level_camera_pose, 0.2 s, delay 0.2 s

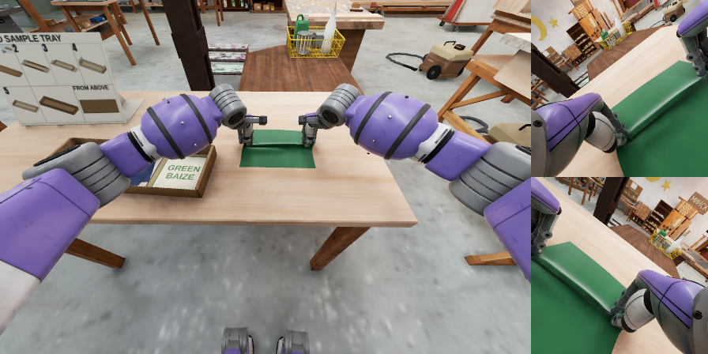R 142 410 482, -2 100 1, -9 -1 100, 0, tips 14 35 125, 22 49 125, 2 49 126, -13 47 121. L -59 410 481, 2 100 1, -9 1 -100, 0, tips 15 -42 123, 22 -50 125, 2 -47 125, -13 -47 122. Base. Camera 1275, 0 79 62, 100 0 0
R536603370498600501491499600000t500500500i500500500m500500500r500500500 L485603370502600501491501400000t500500500i500500500m500500500r500500500 B500500500

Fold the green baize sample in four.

R535598370t505536483i497480490m503490494 L485599370502600501491501400000t504472485i497519491m503509495
